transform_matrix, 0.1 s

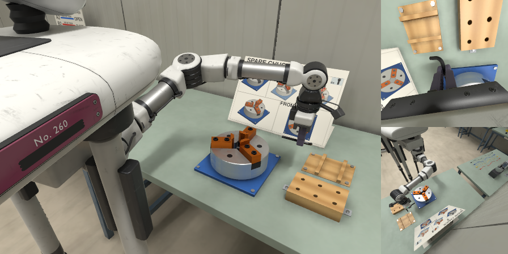R 621 -466 972, 5 -1 -100, -98 17 -5, 7. Base. Camera -150 -406 1463, 79 33 -52, 36 -93 -4
matrix: -0.167 -0.985 0.045 0.621 -0.986 0.167 -0.011 -0.466 0.004 -0.047 -0.999 0.972; gripper: 0.007
base: 0.000 0.000 0.000

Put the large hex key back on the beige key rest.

matrix: -0.196 -0.959 0.206 0.629 -0.981 0.190 -0.049 -0.506 0.008 -0.211 -0.977 0.943; gripper: 0.000
